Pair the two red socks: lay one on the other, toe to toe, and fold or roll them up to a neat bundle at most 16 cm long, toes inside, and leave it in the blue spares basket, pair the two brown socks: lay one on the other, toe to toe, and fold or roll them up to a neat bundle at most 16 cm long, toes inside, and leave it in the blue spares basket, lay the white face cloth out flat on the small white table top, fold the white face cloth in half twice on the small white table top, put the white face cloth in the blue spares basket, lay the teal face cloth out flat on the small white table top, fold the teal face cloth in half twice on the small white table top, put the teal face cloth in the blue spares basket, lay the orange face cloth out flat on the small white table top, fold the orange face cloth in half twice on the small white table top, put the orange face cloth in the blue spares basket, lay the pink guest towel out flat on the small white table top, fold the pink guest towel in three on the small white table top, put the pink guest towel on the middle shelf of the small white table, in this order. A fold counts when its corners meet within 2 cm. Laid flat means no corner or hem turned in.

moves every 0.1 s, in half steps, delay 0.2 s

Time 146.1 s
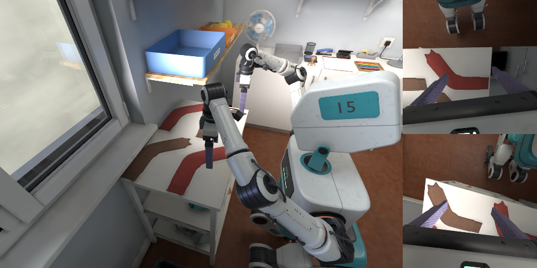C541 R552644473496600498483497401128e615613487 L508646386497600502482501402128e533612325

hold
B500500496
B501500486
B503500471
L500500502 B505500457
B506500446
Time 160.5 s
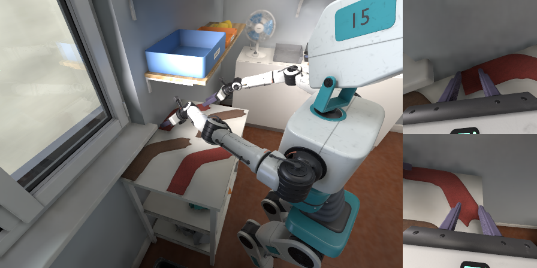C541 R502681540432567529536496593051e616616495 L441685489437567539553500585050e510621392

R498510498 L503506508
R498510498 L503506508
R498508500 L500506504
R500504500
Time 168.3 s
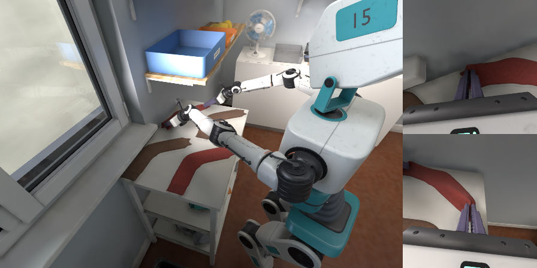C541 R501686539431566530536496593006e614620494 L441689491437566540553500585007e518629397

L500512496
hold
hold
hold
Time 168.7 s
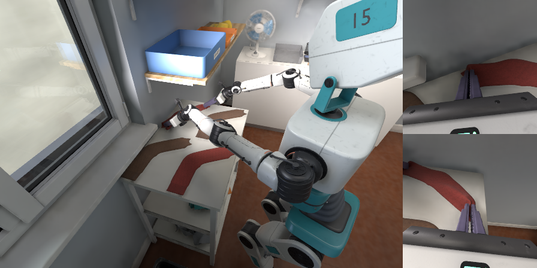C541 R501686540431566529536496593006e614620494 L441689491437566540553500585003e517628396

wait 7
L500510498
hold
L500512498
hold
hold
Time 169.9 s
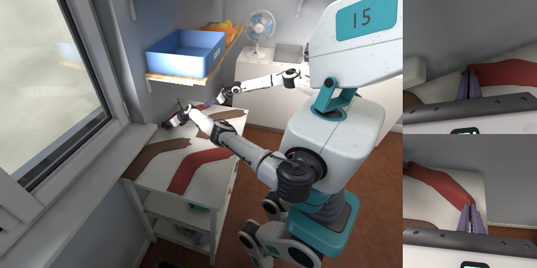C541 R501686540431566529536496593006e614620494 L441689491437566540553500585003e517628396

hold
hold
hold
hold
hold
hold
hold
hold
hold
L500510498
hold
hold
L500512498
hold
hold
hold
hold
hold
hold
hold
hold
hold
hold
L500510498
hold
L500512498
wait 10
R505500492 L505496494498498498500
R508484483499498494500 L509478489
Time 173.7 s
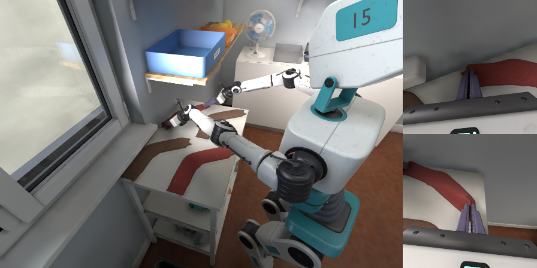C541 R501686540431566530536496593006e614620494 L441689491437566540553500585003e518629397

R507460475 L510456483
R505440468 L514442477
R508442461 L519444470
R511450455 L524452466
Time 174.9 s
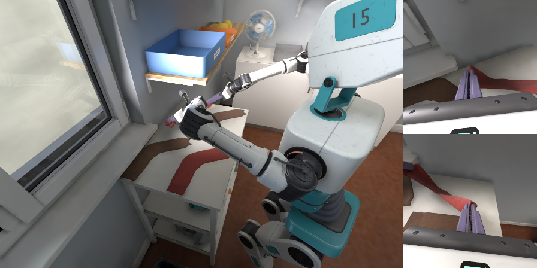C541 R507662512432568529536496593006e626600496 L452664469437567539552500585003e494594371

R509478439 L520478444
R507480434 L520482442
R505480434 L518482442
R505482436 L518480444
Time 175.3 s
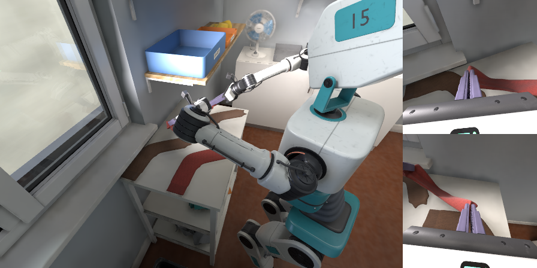C541 R509657498432568529536496593006e628596496 L457659456437567539552500585003e491587360

R503482432e483482492 L516482443
R503484430500498500500e479480490 L516484443e488500442
R503484430 L514484443e488506442
R503482432 L514486447
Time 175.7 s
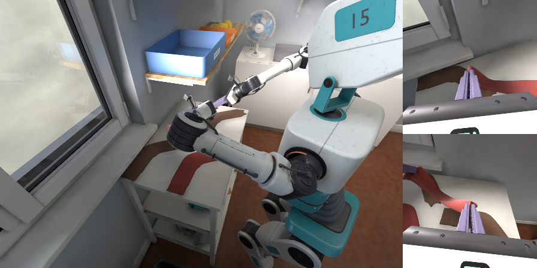C541 R510653483432568529535496593005e625593494 L460655443437567539552500585003e489583348

R503482432500498500500 L515486449
R501486434 L516486447
R501486434500496500500 L516488447
R501488432e468480480 L514490445
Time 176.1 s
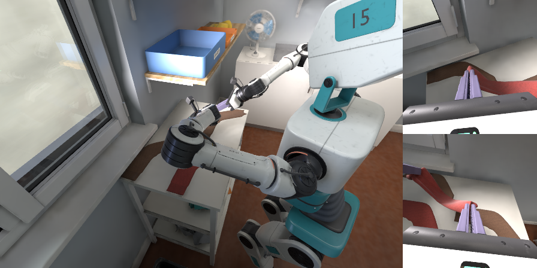C541 R511649467432567528534496594005e618589491 L464651430437567539552500585003e487583333

R499488430498496500500 L514490445
R497490431 L516492445
R497494433500498498500 L516490447e502520444
R497498431500496498500 L514490447
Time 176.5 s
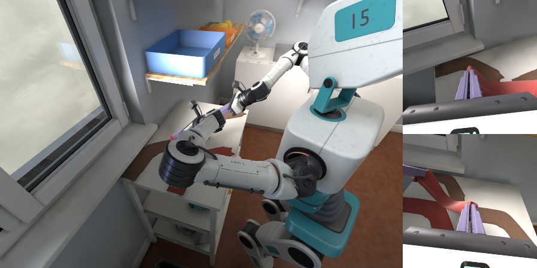C541 R511646453431568526532496595005e612586488 L467649419437567539552500585003e488584324

R495498431 L512494445
R495500435500498500500e455490467 L513498449
R494498447500498502500e465490470 L511500457
R496498463 L507500469
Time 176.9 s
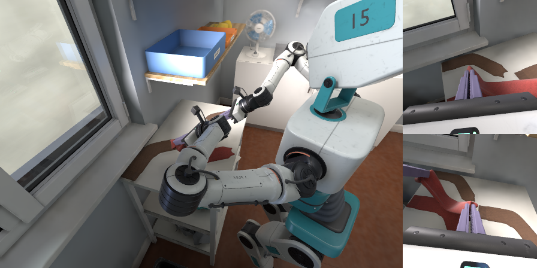C541 R510646438431568525530496595005e602584482 L470647407437567539552500585003e489588310

R498500482500498500500 L504502484
hold
R500500500
hold
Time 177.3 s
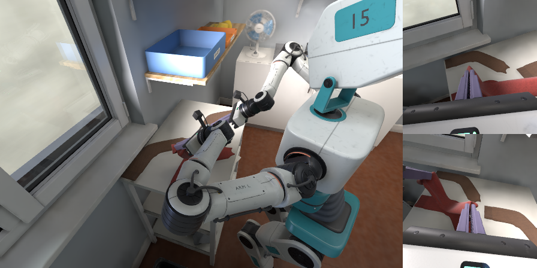C541 R509646431431568524529496596005e597583477 L471648402437567539552500585003e490591303

hold
hold
hold
hold
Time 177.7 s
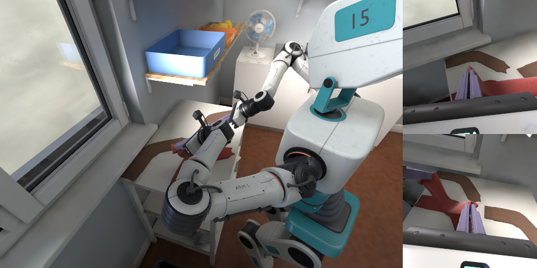C541 R509645431431568524529496596005e597583477 L471648402437567539552500585003e490591303

hold
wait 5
R496512498 L494512499498500498500
R492526495 L488524499497500494500
R492540495 L486538497497500492500e494528499
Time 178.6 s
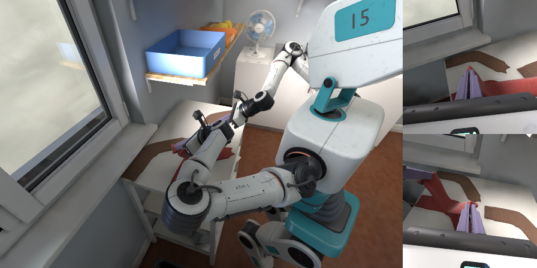C541 R509646431431568524529496596005e597583477 L471648402437567539552500585003e490591303

R498546496 L491546493497500492500
R508546499 L494550485495500493500
R520544500 L494548479495498493500
R528544499e497520506 L496544477495498491500e502532484
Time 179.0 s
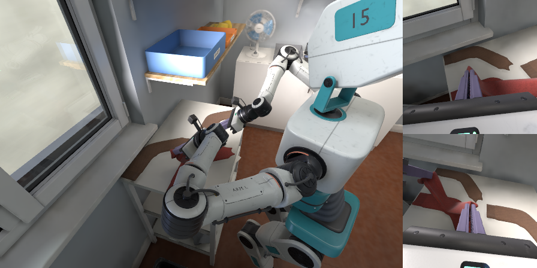C541 R508653430431568524529496596005e593587477 L469655401441572537552500585003e489596302

R532544497e496516502 L497544475495498491500
R533542495 L498542478497498494500
R533540495 L500542480497498494500
R530542497 L504544482497498494500
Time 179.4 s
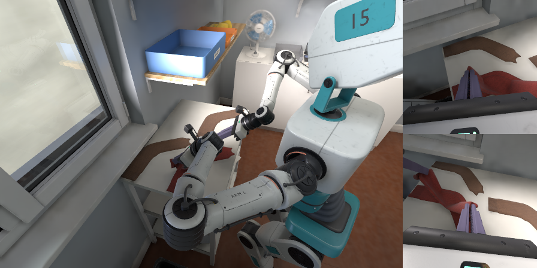C541 R513663430430568524529496596005e592592478 L468666396444576533551500586003e489602299

R526542501 L506546485495498493500
R526542503 L504544484495498493500e498518496
R528542503 L503544486497498492500e500520496
R524544499 L505542488497498492500
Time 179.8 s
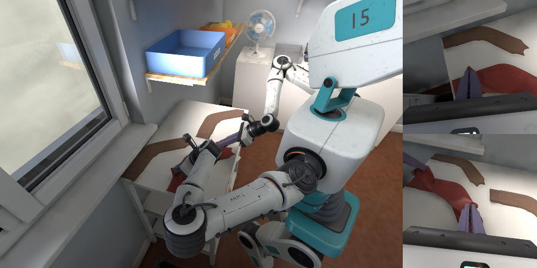C541 R520672429430568524529496596005e591599479 L468675392448580530550500587003e490605298

R520546498500502498500e488530495 L505538492497500494500
R516540500498504496500e489520493 L502530496496500496500
R512528499499506494500 L502522498
R508516499 L502512498
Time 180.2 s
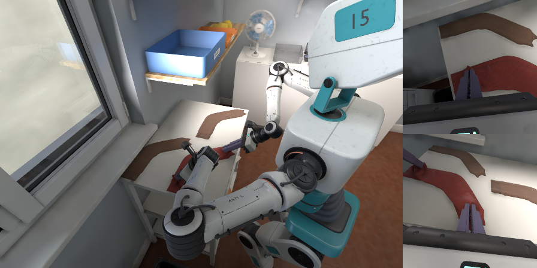C541 R525682430431568524529496596005e590606479 L469685390452583527549500587003e489608298

R502506500498502498500
L502502500500500498500
hold
L500500500
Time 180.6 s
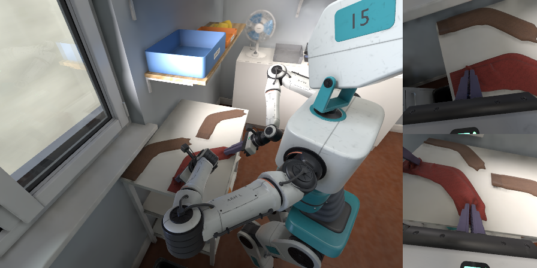C541 R527686429433570525532496595005e588608478 L469688389453584526549501587003e489609299

L498500498500500500515
R500500502 L498500496500500500505
R500500504500500500510 L498502496500500500513
R502502504 L499502494
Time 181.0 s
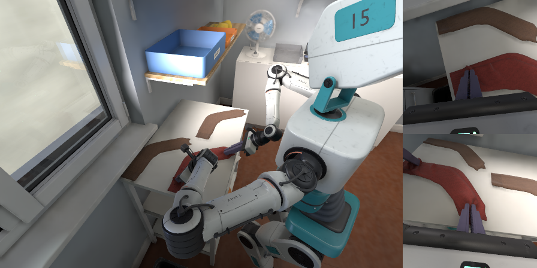C541 R527686429434570525532496595005e589608479 L469688389453584526549500587003e489609299

R502502504500500500520 L497502492500500500515
R502502504 L497502492
R503502506500500500530 L497504492500500500526
L497504492
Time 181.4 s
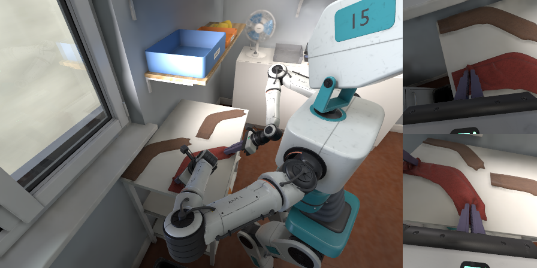C541 R527686430434570525532496595005e589608479 L469688388453584526549500587010e490609297

R502502504500500500510 L497502492500500500510
R501504506 L497502490
R501504506500500498505 L497502490500500500505
R502504504 L497504494
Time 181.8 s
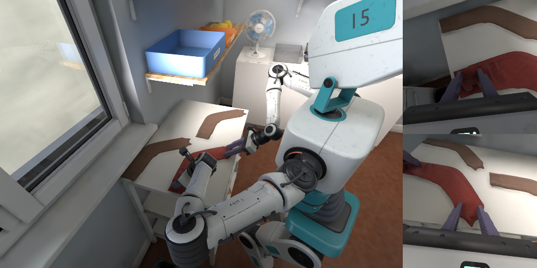C541 R527686431433570525532496595045e590608480 L468689386453584526549500587046e491610295

L496504496
R500504502 L498504496498500500500
hold
hold
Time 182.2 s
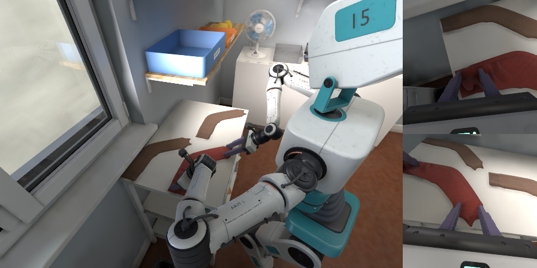C541 R528686432433570525532496595050e591608480 L468689385453584527549500587051e492611293

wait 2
R502490502500500500505 L500490498500500500505
R502474502 L504476496
R500460500500498498500 L508460497
R500458502501494494500e519452508 L510452497498500498500
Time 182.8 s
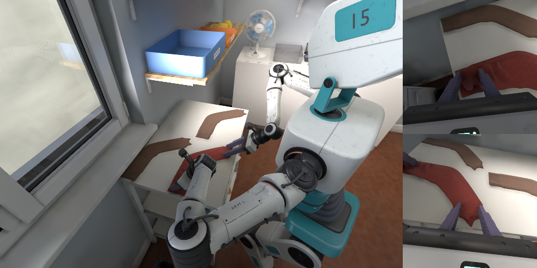C541 R528686432434570525532496595050e591607481 L468688384453584526549500587051e492611292

R502462504499486490497e535444516 L513452493496500496497
R504468502497480488496e548446523 L515454490496500496496
R504474502496476485500e552452520 L513460491496500496500
R504482502496476483500e547456513 L509468493496500496505
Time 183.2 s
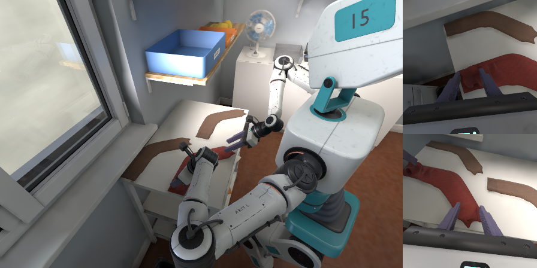C541 R528677433435573521526495596055e596598483 L470679383454585525549500587056e494609289

R502488502498476484500e538460506 L509476493497500494500
R502492502500476486500e530464501 L511482493
R500494502499480488500 L509488495498498496500
R500496500499486492500 L506492497
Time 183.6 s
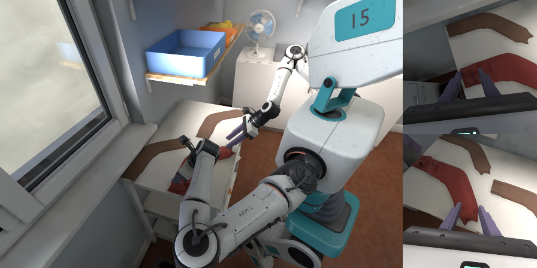C541 R529673433442581508508496600051e606588486 L473671381458587524550501587051e496608288

L502496498498500498500
R500500500500498498500
hold
hold
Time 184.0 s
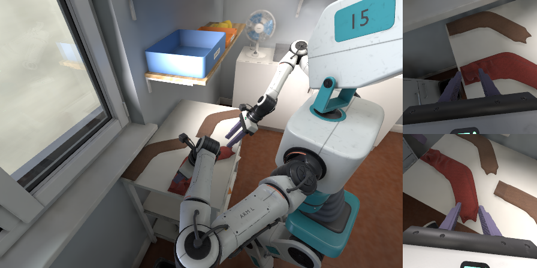C541 R528672433446584502497496600051e609584486 L474669380460589522549500587051e496608287

R500508500500494504505
R500516498499486506506
R500526498499478508500
R498532498499474512500
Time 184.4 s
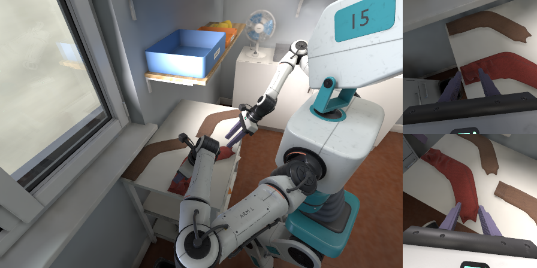C541 R528673433445584500493496600051e610586487 L474669380460589522549500587051e496608287

R500540498497480510500e512544519
R500544498498488504500
R498538498
R498528498500498502504 L500500500
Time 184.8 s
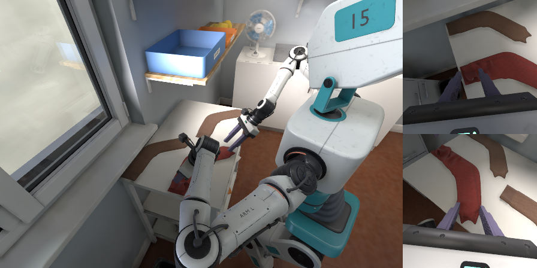C541 R528679433441580490479496598057e613593491 L474669380460589522549501587051e496608287

R500514500
hold
R500500500
R500500500500502498497
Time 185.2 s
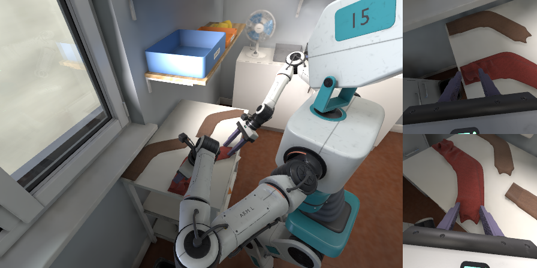C541 R528686432440579488476496597057e613599492 L474669380460589522549501587051e496608287

hold
R498500500500500500500
hold
hold
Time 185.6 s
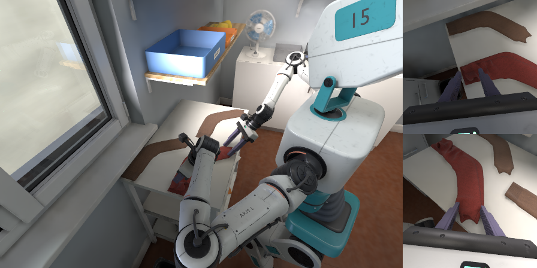C541 R528686432441580489477496597058e612599492 L474669380460589522549501587051e496608287

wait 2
R500502500
R500506500
R500508500
R500508500
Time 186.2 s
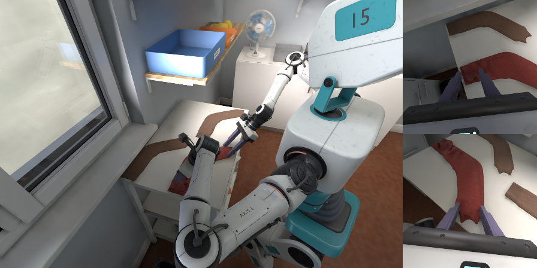C541 R528686432441580489477496597058e612599492 L474669380460589522549501587051e496608287

R502508500
R502508500
hold
hold
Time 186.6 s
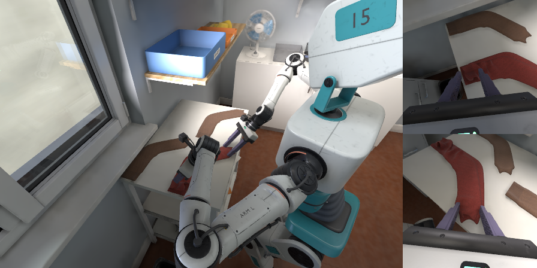C541 R528687432440579489477496597058e612600492 L474669380460589522549501587051e496608287

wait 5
R502510500502500498490
R502508500502500498490
R502508500500500498490
hold
R500508502502500498495
hold
